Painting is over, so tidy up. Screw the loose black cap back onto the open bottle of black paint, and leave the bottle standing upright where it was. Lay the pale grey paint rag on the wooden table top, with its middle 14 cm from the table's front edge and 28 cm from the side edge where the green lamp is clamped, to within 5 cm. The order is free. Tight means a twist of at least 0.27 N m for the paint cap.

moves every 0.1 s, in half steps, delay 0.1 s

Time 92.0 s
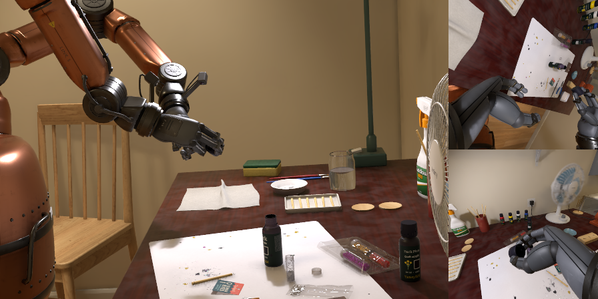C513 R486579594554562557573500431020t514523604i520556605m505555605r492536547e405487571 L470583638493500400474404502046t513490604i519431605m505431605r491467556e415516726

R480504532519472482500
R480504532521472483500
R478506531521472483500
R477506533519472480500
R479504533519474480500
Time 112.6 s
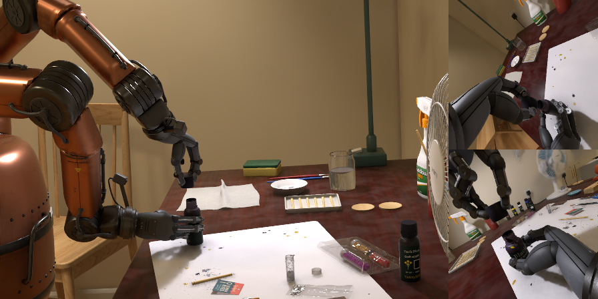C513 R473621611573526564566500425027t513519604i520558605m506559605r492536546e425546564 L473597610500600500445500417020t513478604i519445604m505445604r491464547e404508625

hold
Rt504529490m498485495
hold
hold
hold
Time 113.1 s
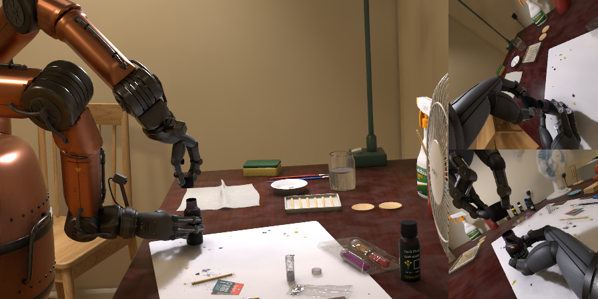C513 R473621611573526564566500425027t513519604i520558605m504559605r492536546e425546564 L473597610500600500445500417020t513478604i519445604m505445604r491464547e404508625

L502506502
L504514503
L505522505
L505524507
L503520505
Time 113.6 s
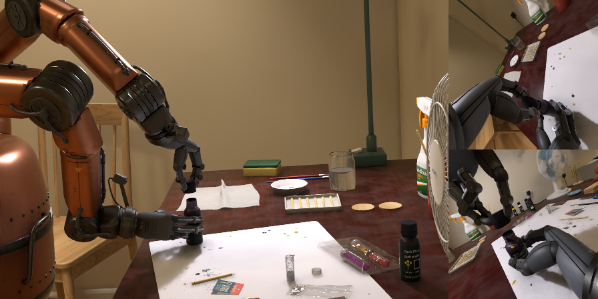C513 R473621611573526564566500425027t514519604i520558605m504559605r492536546e425546564 L474601611500600500445500417020t513478604i519445604m505445604r491464547e405510624

L502512500
L500506500
hold
hold
hold
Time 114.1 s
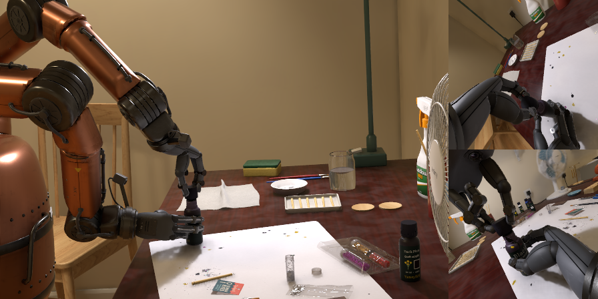C513 R473621611573526564566500425027t514519604i520558605m504559605r492536546e425546564 L474603611500600500445500417020t513478604i519445604m505445604r491464547e406512624

Rt502529489m500486495
L498502500i500505499
L498506500
L500506500
L500506500
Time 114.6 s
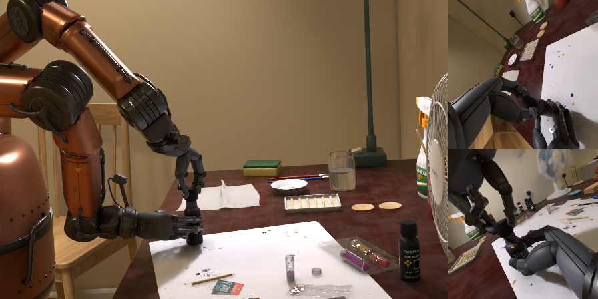C513 R473621611573526564566500425027t513519604i520558605m505559605r492536546e425546564 L474604611500600500445500417020t513477604i520445605m506445604r491464547e406512624

L500506500
L498506500
L498506500
L500506500
L500506500
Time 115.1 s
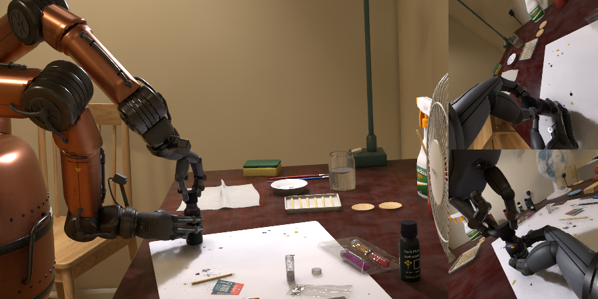C513 R473621611573526564566500425027t513519604i520558605m505559605r492536546e425546564 L474606611500600500445500417020t513477604i520445605m506445604r491464547e406513623

L500506500
L500506500
L500506500
L500500500
hold
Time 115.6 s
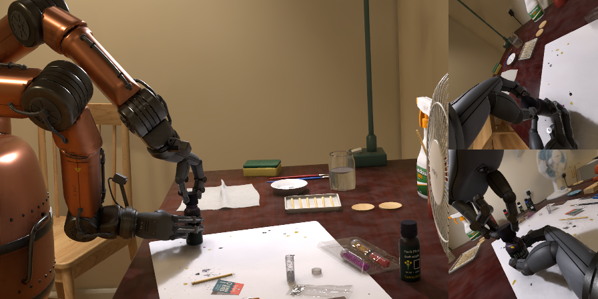C513 R473621611573526563566500425027t513519604i520558605m505559605r492536546e425546564 L474607611500600500445501417020t513477604i520445605m506445604r491464547e407514623

hold
hold
hold
hold
hold
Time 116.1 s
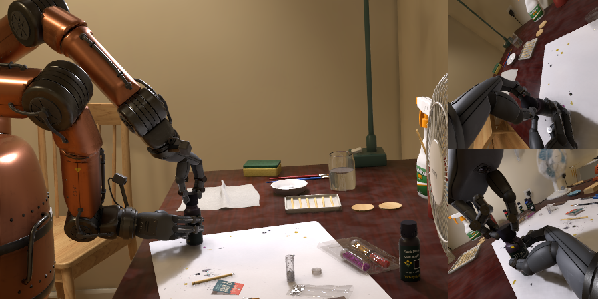C513 R473621611573526564566500425027t513519604i520558605m505559605r492536546e425546564 L474607611500600500445500417020t513477604i520445605m506445604r491464547e407514623

hold
Lt502486496
hold
Rt501529490 L500500500500510500500
L500500500500528500500
L500500502500552500500
L500500500500574500500
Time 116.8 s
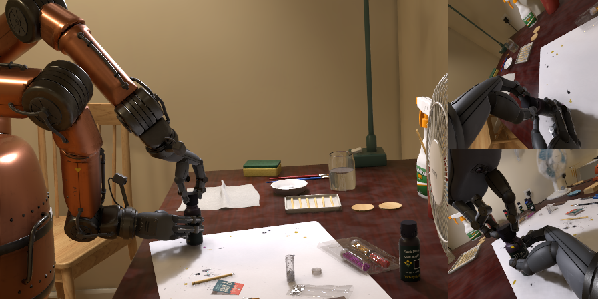C513 R473621611573526564566500425027t513519604i520558605m505559605r492536546e425545564 L474607611500600500434500425020t514477604i520445605m506445604r491464547e406512623

L500500500500586500500
L500502500500590500500
L500502500500590500500
L500504500500590500500
L498504500500590502500
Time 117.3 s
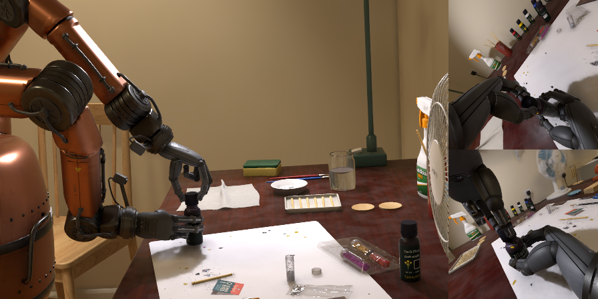C513 R473621611573526563566500425027t513519604i520558605m505559605r492536546e425545564 L474607612500600501400500496020t514478604i520445605m505445604r491464547e399503623

L498502498500590502500t500485496m499505499
L502502498498590500500e524534499
L502502500498590500500
L502502498500592500500e556520534
L504502499500592500500
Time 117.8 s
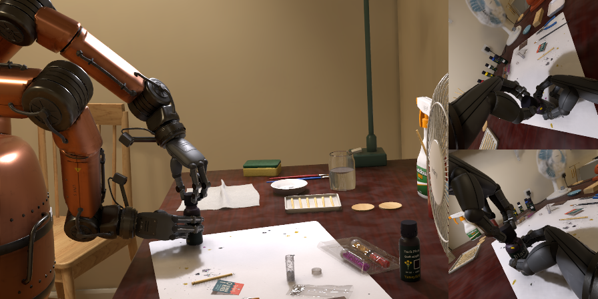C513 R473621611573526563566500425027t512519604i520558605m505559605r492536546e425545564 L474607612500600501431499572020t515477604i520444605m504445604r491464547e399511619

L502502498498590502500t499486496i499506498m500506498e557530538
L502502498498590502500
L502502498500590500500
L502502500500590500500
L502502500498590500500
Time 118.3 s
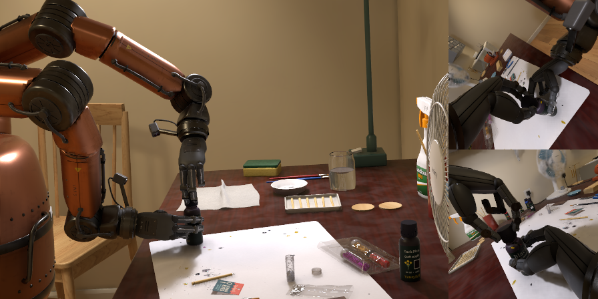C513 R473621611573526563566500425027t512519604i520558605m505559605r492536546e425545564 L474607611500600501508499600020t514477604i520444605m504445604r491464547e414519628

L502500498498590500500t498486496
L502500498500580500500
L502502500500562500500
L500502500500540500500t499493498i500503499m500503499
Lt501500500i500501500m500501500
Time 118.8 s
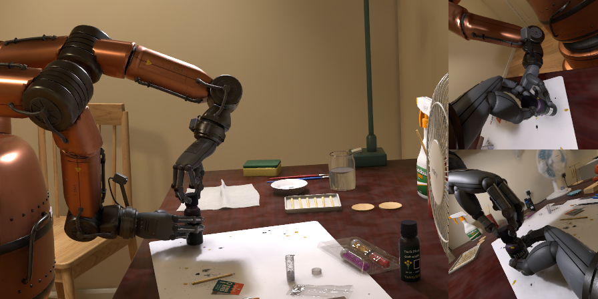C513 R473621611573526563566500425027t512519604i520558605m505559605r492536546e425545564 L474607612500600500571500570020t514477604i520444605m504445604r491464547e424535638

Lt501502500i500498500m500498500
Lt500504500i500496500m500496500
L500500500500500500500i500496500
hold
Lt499502500m500498500r500501503
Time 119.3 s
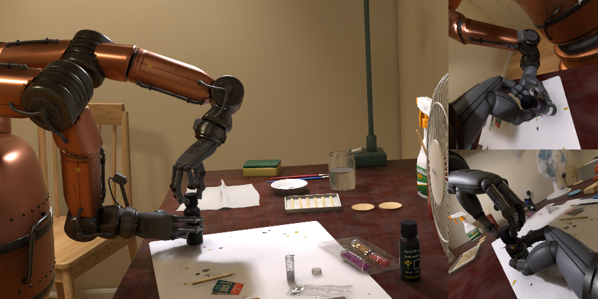C513 R473621611573526564566500425027t512519604i520558605m505559605r492536546e425545565 L474607612500600500574500567028t514481604i520440605m504441604r491464547e425537639

Lm501498501r500501504
L500500500500488500500t499508501i500492501m501492501r500501504
L500500500500468500500m501492501r500501505
L500498498500444500500t499507500r500501504e474454468
L500498498500420500500r500501504
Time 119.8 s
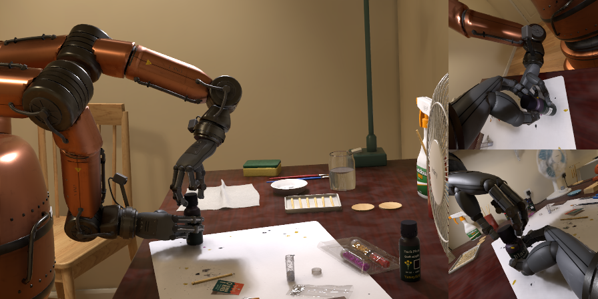C513 R473621611573526564566500425027t512519604i520558605m505559605r492536546e425545564 L474607611500600500562500579043t513488605i520433606m505433605r491465552e424534638

L500498500500404500500
L498498500500400500500
L498500500500400500500e447446458
L498500500500400498500
L498500502500400498500
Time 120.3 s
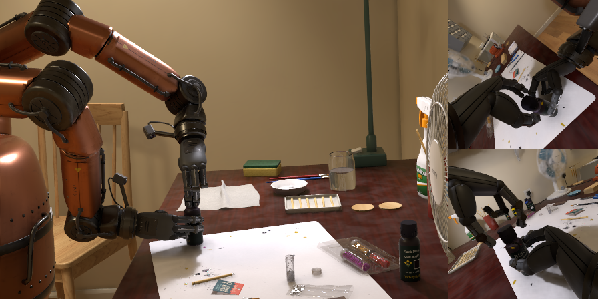C513 R473621611573526564566500425027t512519604i520558605m505559605r492536546e425545564 L474607611500600500477500597046t513490604i520432606m505432605r492466555e412518627

L498500502500400500500e438474455
L500500502500400500500
L500500500502400500500e443488462
L500500500502406500500
L500502500502416500500
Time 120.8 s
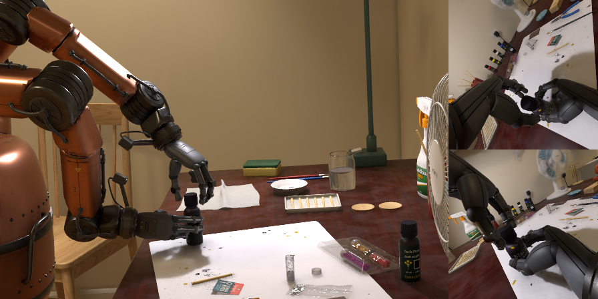C513 R473621611573526564566500425027t512519604i520558605m505559605r492536546e425545564 L474607611499600500408499539046t513490604i520432606m505432605r492466555e397511617

Rt503529489i498484494m500486494 L502500498500420498500
L506496499501414496500e538474546
L504496501502406498500t500495500i500505500m500505500
L498498502502402500500i500502500m500502500
L496500501502402500500i500503500m500503500
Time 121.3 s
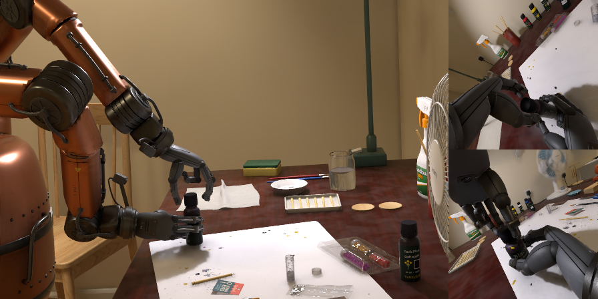C513 R473621611573526564566500425026t512519604i520558605m505559605r492536546e425545564 L474607611500600500409500459042t513488604i520434606m505434605r492466555e401505624

L496500501500418502500t500495499i500503499m500503499
L498500502500440502500t500499500i500502500m500502500
L500500502502468500500t500495499i500504499m500503499r500500499
L500500502502488500500t500501500i500500501m500500501r500501500
Li500499500r500501500
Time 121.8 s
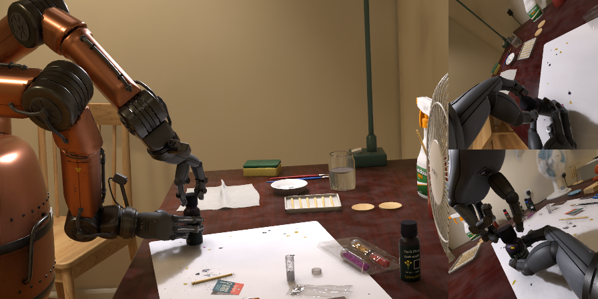C513 R473621611573526564566500425026t513519604i520557605m505558605r492536546e425545564 L474608611500600500445500417033t513483604i520438605m505437605r492466555e406514623

Lr500500501
hold
hold
hold
hold
Lt500496501i500505500m500506500
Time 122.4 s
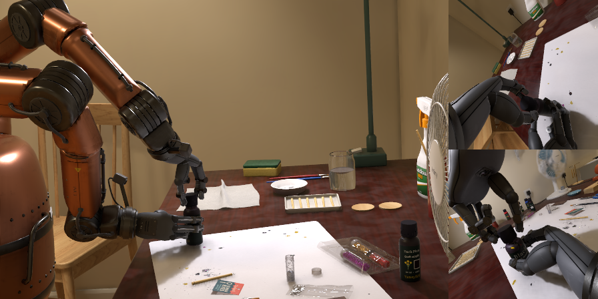C513 R473621611573526564566500425026t513519604i520557605m505558605r492536546e425545564 L474607611500600500445500416036t513485604i520436605m505436606r492466556e407515623

Lm500505499
Lt500494500i500503500r500500499
Lt500495500i500505500m500506500
Lt500495500i500505500
Lt500501500i500505500m500505500
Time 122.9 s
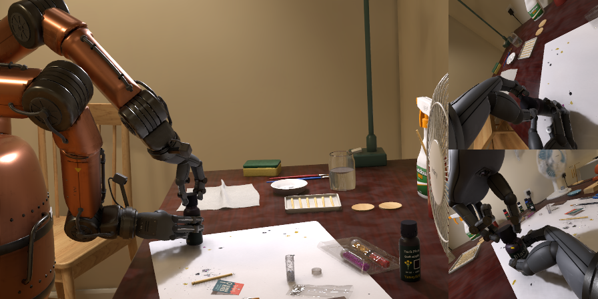C513 R473621611573526564566500425026t512519604i520557605m505558605r492536546e425545564 L474607611500600500445500416026t513480605i520441605m505442605r491466555e406515623

Lt500498499i500501500m500502499
Lt501491498i499502499m500504498
Lt501484496i499505498m500506497r500500498
Lt501481495i499507498m499508497
L500498500500502500500i499507498r500500497
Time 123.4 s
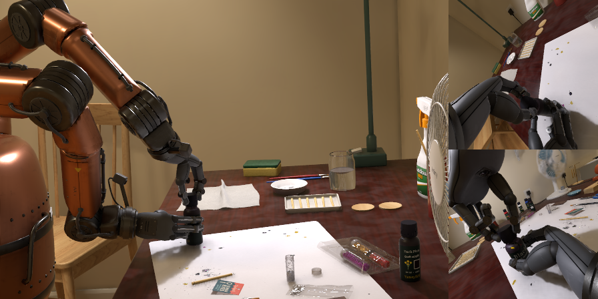C513 R473621611573526564566500425026t513519604i520557605m505558605r492536546e425545564 L474608611500600501445500416021t513478604i520445605m506445605r492466555e406515623

L500498500500518500500t501486496
L500500500500538500500t501489497i499505499m500507498r500500498
L500500500500560498500r500500498
L502498500500578498500r500500498e481454509
L500500500500588500500t500488497m500506498r500500498
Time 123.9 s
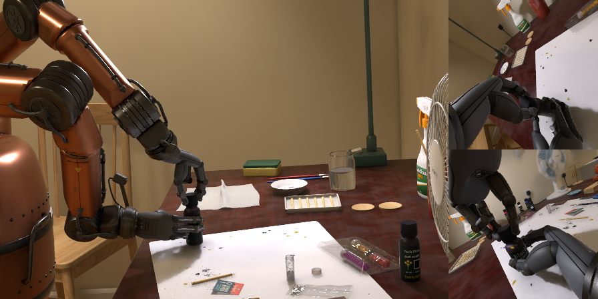C513 R473621611573526563566500425027t513519604i520558605m505558605r492536546e425545564 L474607611500600501425501434020t513478604i519445605m505445605r492466551e404510623

L500500500500590500500
L498502500500590500500t500487497r500499498
L498504500500588502500t499488497
L498502500500588502500t499486496
L500500500500588502500t499484495i500506498m500507497r500499499
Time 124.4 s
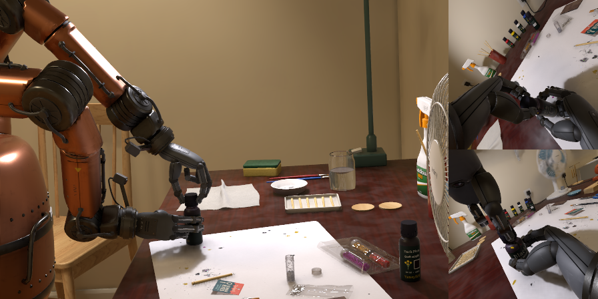C513 R473621611573526564566500425026t513519604i520558605m505559605r492536546e425546565 L474608611500600501401500511020t514478604i519445605m505446605r492465548e395507618

L502500500498590500500t499483495i499507498m500508497
L502502500498590500500r500499499
L502500498498590500500e558520536
L502500498498592500500
L504500501500592500500
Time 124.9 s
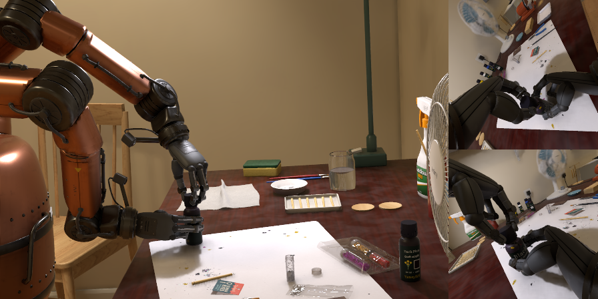C513 R473621611573526563566500425026t513519604i520557605m505558605r492536546e425546564 L474608611500600501441499581020t513477604i519445605m505445605r491464547e403514620

L504500501500590500500e555536540
L504500499498590500500
L502500498498590500500
L502500500500590500500
L502500498500590500500t498484495
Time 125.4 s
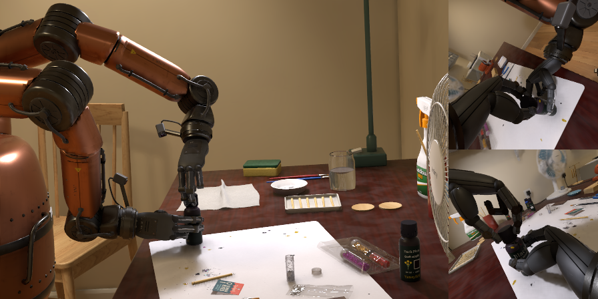C513 R473621611573526563566500425026t513519604i520557605m505558605r492536546e425545564 L474608612500600501530499595020t514477604i519445605m505445605r491464547e419527632

L502500498500576500500
L502500500498556500500t498486496i500507498m500507497
L502500500498532500500t499494499i500503499m500503499
Lt501501500i500499500m500499500
Lt501503500i499497500m500498500
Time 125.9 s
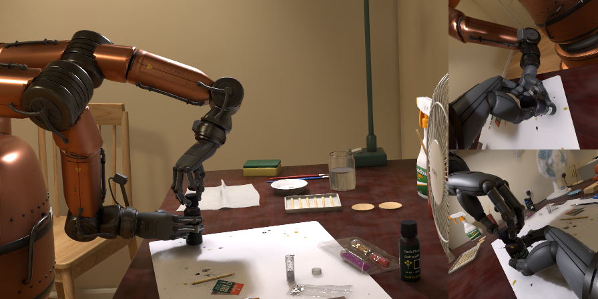C513 R473621611573526563566500425026t513519604i520558605m505558605r492536546e425545564 L474608612500600500573500568020t513477604i520445605m505445605r491464547e425538639

Lt500505500i499495500m500496500
L500500500t499505500i500494500m500494500r500501503
Li500495500m500494500r500502505
Li500498500m501497500r500502506
Lt499503500i500498500m501497500r500501505
